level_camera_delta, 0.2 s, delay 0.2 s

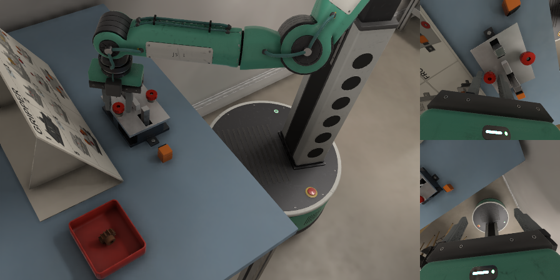R -63 672 1048, 0 100 0, -25 0 97, 110. L -117 812 707, 0 100 0, 100 0 -6, 36. Base. Camera 889, 9 79 61, 99 -12 0

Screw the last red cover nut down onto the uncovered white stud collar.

R500500500500500500500 L500500501500388500500 B500500500
